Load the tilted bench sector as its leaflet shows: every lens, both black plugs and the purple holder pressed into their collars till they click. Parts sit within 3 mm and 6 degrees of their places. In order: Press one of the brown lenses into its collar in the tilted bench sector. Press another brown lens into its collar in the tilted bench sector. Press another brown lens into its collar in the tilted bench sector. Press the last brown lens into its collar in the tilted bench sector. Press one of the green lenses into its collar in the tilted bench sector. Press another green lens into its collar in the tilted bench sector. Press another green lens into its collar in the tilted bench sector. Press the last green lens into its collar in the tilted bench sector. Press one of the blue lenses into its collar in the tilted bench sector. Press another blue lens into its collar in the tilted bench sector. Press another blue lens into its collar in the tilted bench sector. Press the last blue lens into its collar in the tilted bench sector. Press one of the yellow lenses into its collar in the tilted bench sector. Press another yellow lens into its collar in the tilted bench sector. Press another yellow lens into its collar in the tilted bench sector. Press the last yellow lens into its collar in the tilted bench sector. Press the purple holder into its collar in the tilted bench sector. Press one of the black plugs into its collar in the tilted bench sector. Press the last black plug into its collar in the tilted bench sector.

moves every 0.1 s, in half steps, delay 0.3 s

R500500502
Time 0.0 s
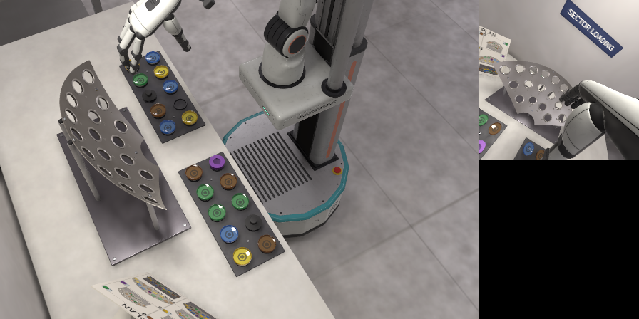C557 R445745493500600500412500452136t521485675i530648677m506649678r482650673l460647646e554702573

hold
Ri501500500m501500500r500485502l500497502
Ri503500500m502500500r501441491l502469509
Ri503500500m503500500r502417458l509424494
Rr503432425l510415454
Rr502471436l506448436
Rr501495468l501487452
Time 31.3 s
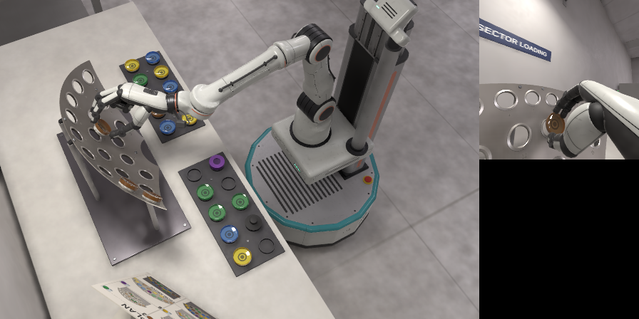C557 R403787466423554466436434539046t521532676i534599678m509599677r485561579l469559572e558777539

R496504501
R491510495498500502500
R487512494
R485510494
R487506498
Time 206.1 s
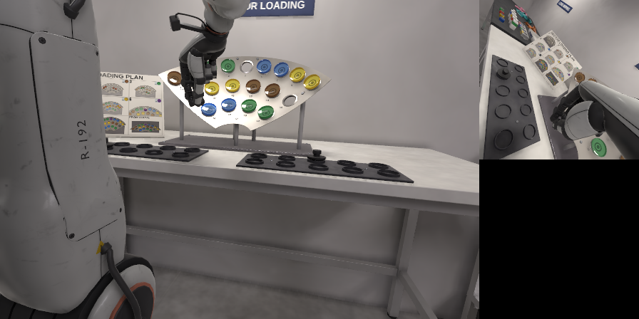C512 R471500440503595530443477579000t522565675i534575678m506569676r486561580l469560572e463468301

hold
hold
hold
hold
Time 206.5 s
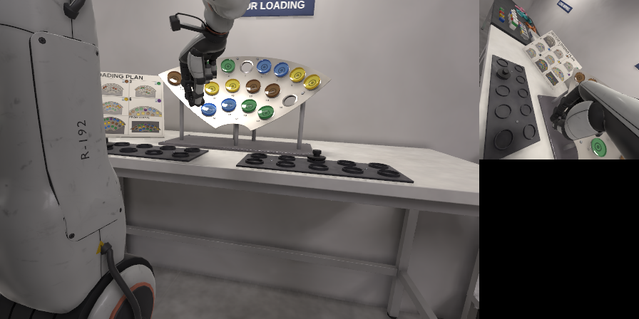C512 R471500440503595530443477579000t522565675i534575678m506569676r486561580l469560572e463468301

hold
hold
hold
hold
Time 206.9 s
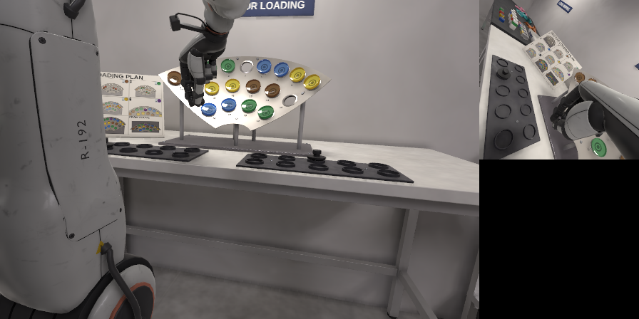C512 R471500440503595530443477579000t522565675i534575678m506569676r486561580l469560572e463468301

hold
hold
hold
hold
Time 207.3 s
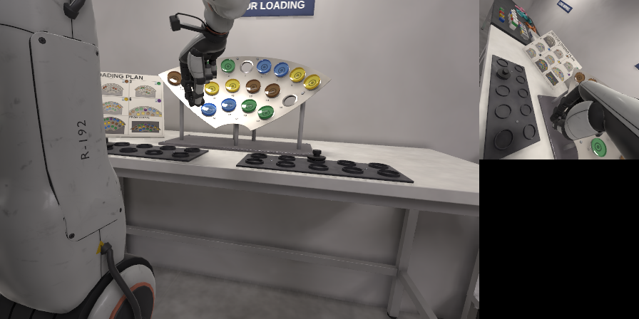C512 R471500440503595530443477579000t522565675i534575678m506569676r486561580l469560572e463468301

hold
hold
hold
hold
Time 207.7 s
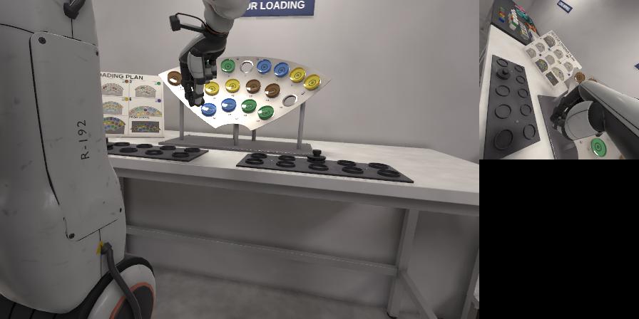C512 R471500440503595530443477579000t522565675i534575678m506569676r486561580l469560572e463468301

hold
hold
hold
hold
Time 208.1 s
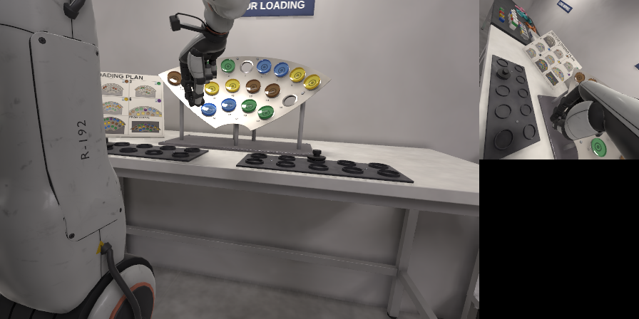C512 R471500440503595530443477579000t522565675i534575678m506569676r486561580l469560572e463468301

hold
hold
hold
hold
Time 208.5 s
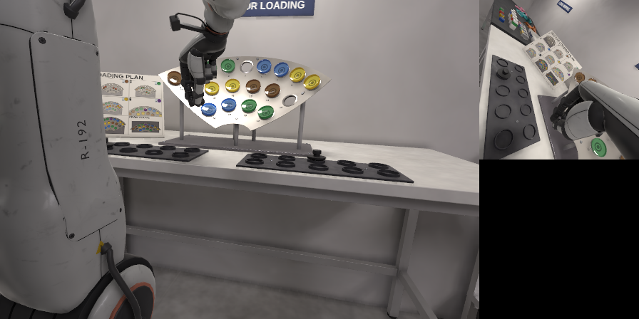C512 R471500440503595530443477579000t522565675i534575678m506569676r486561580l469560572e463468301

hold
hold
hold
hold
